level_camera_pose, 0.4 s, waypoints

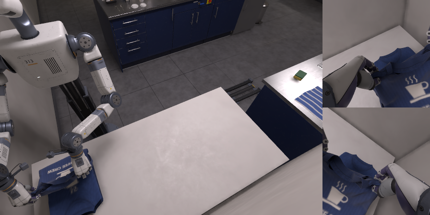R -619 948 161, 2 97 24, 51 19 -84, 4, tips 15 37 124, 21 57 125, 4 56 126, -13 51 122, -27 53 109. L -442 961 268, -30 95 3, -51 -19 84, 5, tips 16 -38 124, 21 -57 125, 4 -58 125, -13 -54 122, -28 -55 109. Base. Camera 1183, 0 81 59, 100 0 0
R345737290502597524551519416004t500500500i500500500m500500500r500500500l500500500 L390740317470595503449481584005t500500500i500500500m500500500r500500500l500500500 B500500500

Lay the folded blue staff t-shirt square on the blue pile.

R350748282498596529550526418000t501514495i500494498m500495498 L394750309469594510450474583000t501486495i499507498m500503499r500501500
